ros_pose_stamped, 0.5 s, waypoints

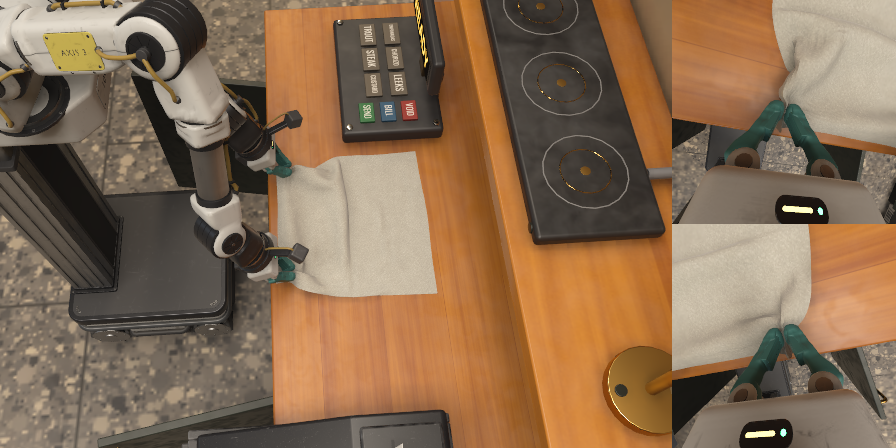R 432 -375 927, 47 0 -88, 0 -100 0, 2. L 433 -162 928, 47 -1 -88, -1 -100 1, 2. Camera 492 -832 2013, 3 45 -89, 100 -7 0
right_pose: {position: {x: 0.4321, y: -0.3754, z: 0.9266}, orientation: {x: -0.971, y: 0.001, z: -0.241, w: 0.002}}
right_gripper: {position: 0.0017}
left_pose: {position: {x: 0.4334, y: -0.1622, z: 0.9278}, orientation: {x: 0.970, y: -0.003, z: 0.241, w: 0.004}}
left_gripper: {position: 0.0018}

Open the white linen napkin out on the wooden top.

right_pose: {position: {x: 0.4278, y: -0.3778, z: 0.9134}, orientation: {x: -0.972, y: 0.000, z: -0.236, w: 0.001}}
right_gripper: {position: 0.0118}
left_pose: {position: {x: 0.4273, y: -0.1592, z: 0.9138}, orientation: {x: 0.971, y: 0.000, z: 0.237, w: 0.003}}
left_gripper: {position: 0.0119}
